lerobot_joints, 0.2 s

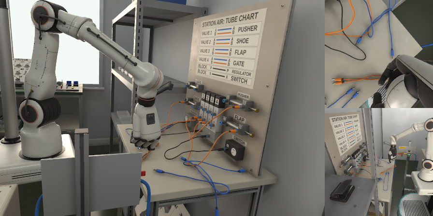R joints 39 4 117 -9 77 19, 429 -170 955, -1 75 -66, 10 -66 -75, 10, tips 24 44 154, 25 89 157, 9 61 105, -14 57 94, -30 55 85. Torso joints 463. Base. Camera 73 -988 1311, 46 85 -24, 88 -46 8
{"j1.pos": 39.2, "j2.pos": 3.8, "j3.pos": 116.9, "j4.pos": -9.4, "j5.pos": 76.5, "j6.pos": 18.7, "grip.pos": 7, "thumb_x.pos": 24.3, "thumb_y.pos": 44.2, "thumb_z.pos": 154.4, "index_x.pos": 24.6, "index_y.pos": 89.5, "index_z.pos": 156.9, "middle_x.pos": 9.0, "middle_y.pos": 61.5, "middle_z.pos": 104.8, "ring_x.pos": -14.0, "ring_y.pos": 57.4, "ring_z.pos": 94.1, "little_x.pos": -30.3, "little_y.pos": 55.3, "little_z.pos": 84.5, "t1.pos": 463.1, "forward.pos": 0.0, "left.pos": 0.0, "turn_left.pos": 0.0}

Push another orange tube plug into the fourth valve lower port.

{"j1.pos": 27.6, "j2.pos": -1.4, "j3.pos": 121.8, "j4.pos": -13.3, "j5.pos": 64.6, "j6.pos": 31.6, "grip.pos": 7, "thumb_x.pos": 24.4, "thumb_y.pos": 44.7, "thumb_z.pos": 154.2, "index_x.pos": 24.4, "index_y.pos": 89.0, "index_z.pos": 156.7, "middle_x.pos": 8.9, "middle_y.pos": 61.7, "middle_z.pos": 105.1, "ring_x.pos": -14.1, "ring_y.pos": 57.5, "ring_z.pos": 94.2, "little_x.pos": -29.6, "little_y.pos": 55.4, "little_z.pos": 84.3, "t1.pos": 463.0, "forward.pos": -0.1, "left.pos": 0.1, "turn_left.pos": 0.0}
